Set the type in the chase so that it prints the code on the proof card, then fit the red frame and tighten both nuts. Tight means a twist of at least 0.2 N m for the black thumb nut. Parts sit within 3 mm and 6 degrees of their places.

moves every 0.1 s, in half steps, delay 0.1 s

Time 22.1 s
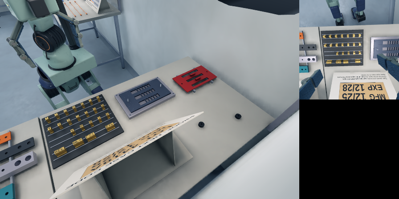C550 R427571356500600500570500572138e378508428

hold
B500502499
B500506495
B501513490
B502519485
B502524480
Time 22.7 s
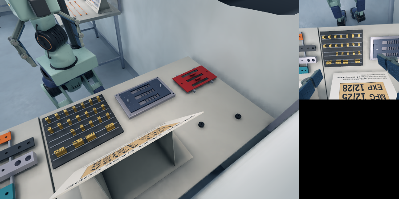C550 R428571358500600501571499570138e380508430

B502529477
B502532475
B503534473
B503534472
B503534472
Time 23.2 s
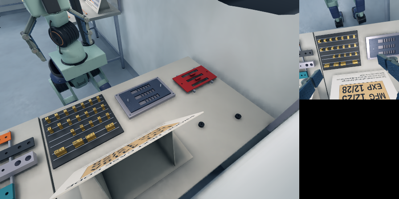C550 R433571363500600501577500564138e391508439

B503533473
B503531475
B502526479
B502521483
B501516487
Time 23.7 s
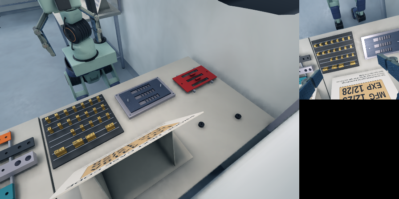C550 R439571368500600500583500556138e405508448

B501510492
B500504496
hold
hold
hold
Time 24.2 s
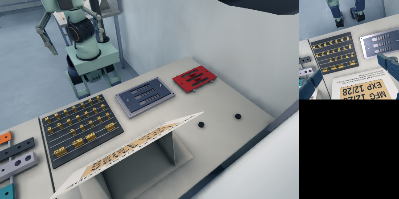C550 R440571369500600500584500554138e408508450

hold
R500512492500514500460
R499528482500528500460
R498546470500536500460
R498558462500540500460
R497570454500542500460
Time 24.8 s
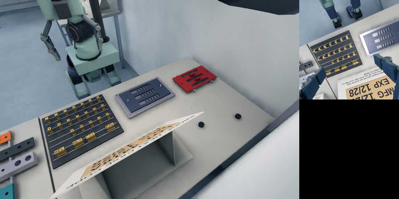C550 R440576366500600501592500539119e411508448

R497576448498544500460
R497578446498548500460
R497580446498550500460
R497582446498550500467
R497580448498550500500
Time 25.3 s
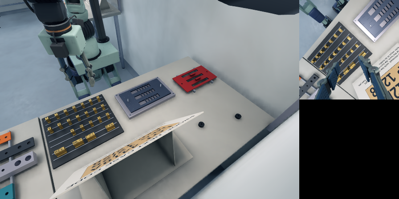C550 R439597352500600501600500496047e425512437

R497580448498550498500
R497578448498550498500
R497580450498550500500e549540445
R499582450498548500500e549546445
R499576456496544500500
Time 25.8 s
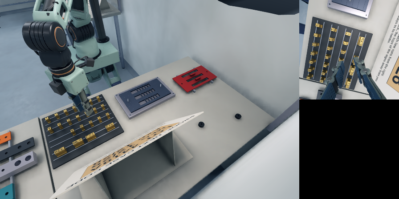C550 R438619338500600501587500450028e438522421

R496574464498544500500
R498562474498540500500
R501554480498536500500
R501540490498528500500
R498528496498520500500
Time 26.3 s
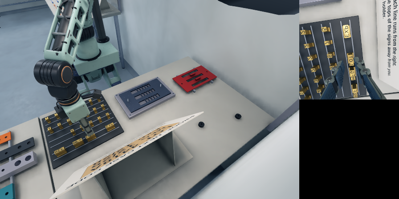C550 R437636329500600501564501423028e446533409

R498512500
R500504502
hold
hold
R502510496
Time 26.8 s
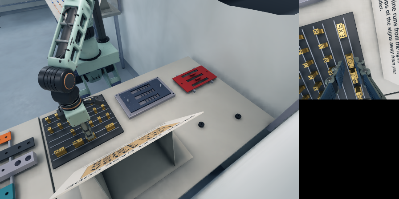C550 R437641329500600500554500416028e448534408

R502520494
R502524496
R500522500
R500516500
R500508498
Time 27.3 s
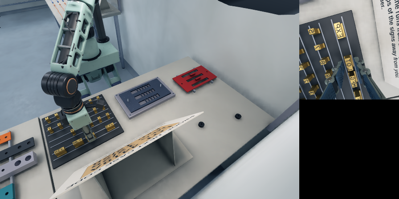C550 R437646328500600500554500416028e448536406

R500502500
hold
hold
R500500500500500500483
hold
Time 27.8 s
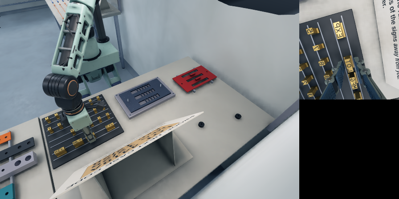C550 R437647328500600500554500416028e448537405

hold
hold
R502496500
R502474500
R502452500500500500496
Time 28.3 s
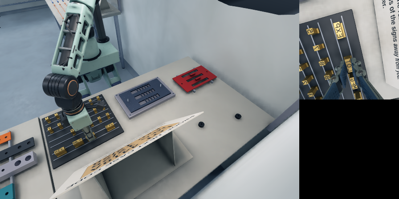C550 R437646328500600500554500416014e448537405

R509444509
R521450521
R542462537
R561476552
R574488566500500500500e520478561
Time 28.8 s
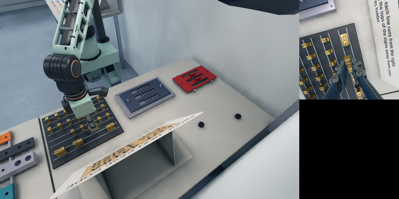C550 R442634332500600500554500416014e448530413

R579496573e520480563
R581500575e516482559
R583498573e513486555
R583498575
R583500575
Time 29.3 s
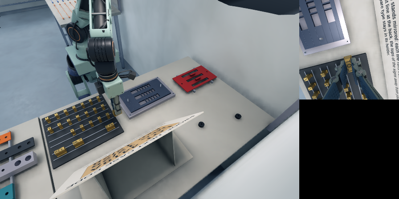C550 R466633353500600499554500416014e452525430

R579500571
R578500567
R566500560
R555504551
R538508534
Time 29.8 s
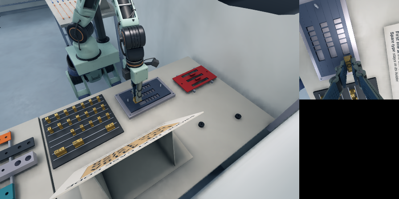C550 R486633371499600500554500416014e455523442

R523512521
R511508511
hold
hold
hold
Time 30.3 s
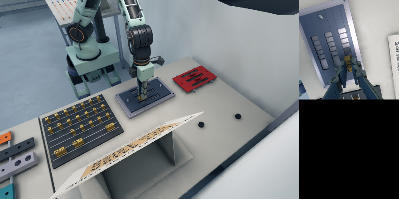C550 R491635375500600500554500416014e457524445

R500510498
R500522496
R500526498
R498524500
R498522500
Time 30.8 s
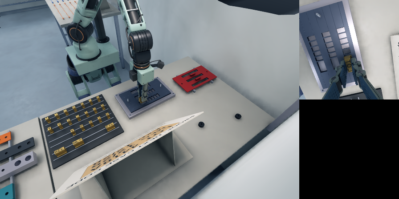C550 R491640375500600500554500416014e458525444

R500518498
R500512500
R500510500
R500506500
R500504500500500500514
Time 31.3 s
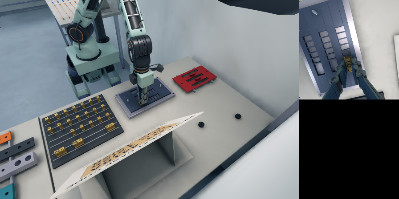C550 R491644375500600500554500416014e460527442

hold
hold
hold
R500498500
R498480500
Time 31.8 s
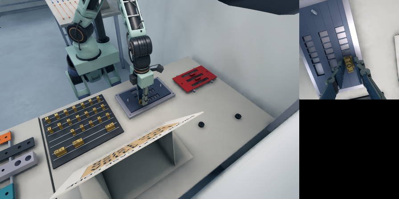C550 R491644375500600500554500416028e460527442

R496464498
R480464493e482486507
R459474485e480486501
R434488474
R414496465
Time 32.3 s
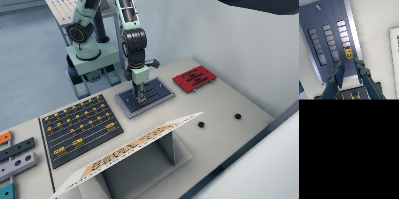C550 R486637373500600500554500416028e456524443

R403500462
R399500462
R395500462
R397500460
R397502460
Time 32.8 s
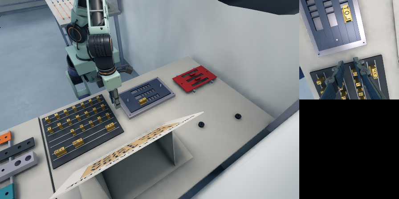C550 R457637363501600500554500416028e447520437

R397502462
R397500462
R397500460e486508461
R399502460
R399502460500502502500
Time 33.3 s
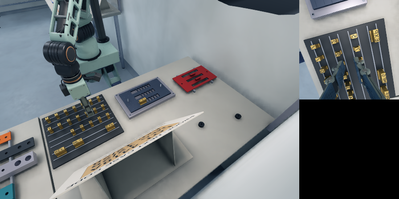C550 R430637352501600500554500416028e440520427

R399502462
R408502466
R420504469
R434508474
R455514483
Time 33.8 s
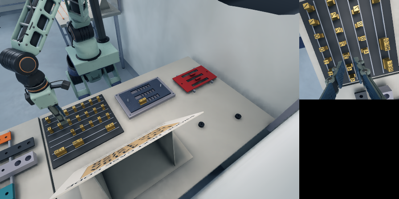C550 R407638344501600500554500416028e434524414

R473518490
R490512497
hold
R500500500
hold
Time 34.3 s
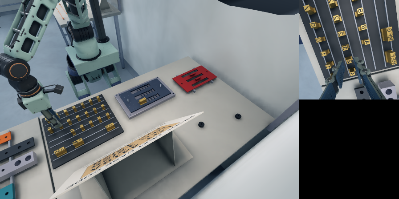C550 R400641341500600500553500415028e432526409

R500500500
R506502504
R508506507
R506514506
R502520502
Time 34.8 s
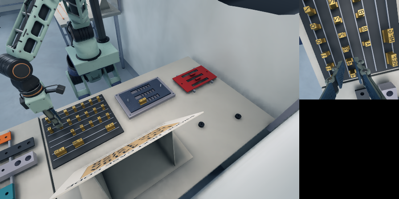C550 R401642342500600500553500416028e432526410

R500524500
R500524500
R500516500
R500508500
hold
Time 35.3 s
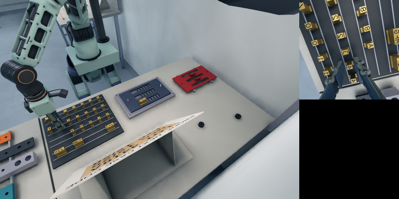C550 R401647342500600500553500416028e433528407

hold
R500500500500500500484
hold
hold
hold
R500496500
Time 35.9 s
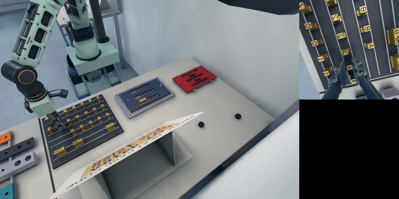C550 R401647342500600500553500416014e433528407

R500474500500500500497
R502452500
R510446503
R525452510
R547464519e515482541
